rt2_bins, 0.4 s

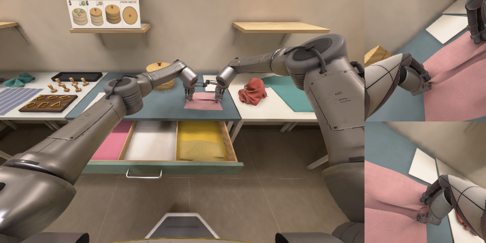R 831 -240 816, 2 -1 -100, 95 -33 2, 31, tips 13 14 134, 25 61 136, 7 62 135, -11 62 131. L 826 -55 816, 2 0 -100, -100 3 -2, 7, tips 17 -38 135, 25 -61 135, 6 -62 135, -11 -62 131. Base. Head 0 46. Camera 135 -1 1304, 69 0 -72, 0 -100 0

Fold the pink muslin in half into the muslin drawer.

0 128 128 128 128 128 128 221 130 137 129 128 128 128 128 128 128 128 128 128 128 128 128 128 128 128 255 128 131 130 128 128 128 128 128 128 128 128 128 128 128 128 128 128
